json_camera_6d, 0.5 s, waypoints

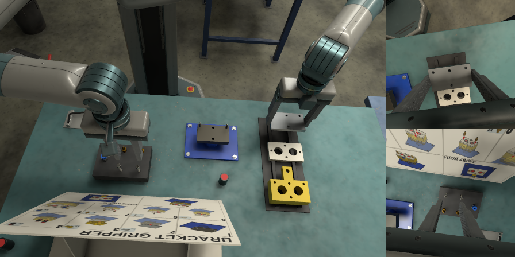R -161 65 697, -3 51 86, -100 -6 0, 42. L 278 -23 824, -3 51 86, 100 6 0, 99. Base. Camera 756, 3 -51 -86
{"right": {"position": [-0.161, 0.065, 0.697], "rotation": [-0.047, 0.857, -0.512, -0.998, -0.056, -0.002], "gripper": 0.042}, "left": {"position": [0.278, -0.023, 0.824], "rotation": [0.050, -0.860, 0.509, 0.998, 0.058, 0.000], "gripper": 0.099}, "base": [0.000, 0.000, 0.000]}

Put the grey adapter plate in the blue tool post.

{"right": {"position": [-0.161, 0.065, 0.697], "rotation": [-0.047, 0.858, -0.512, -0.998, -0.057, -0.003], "gripper": 0.042}, "left": {"position": [0.135, -0.023, 0.774], "rotation": [0.050, -0.861, 0.507, 0.998, 0.058, 0.000], "gripper": 0.089}, "base": [0.000, 0.000, 0.000]}
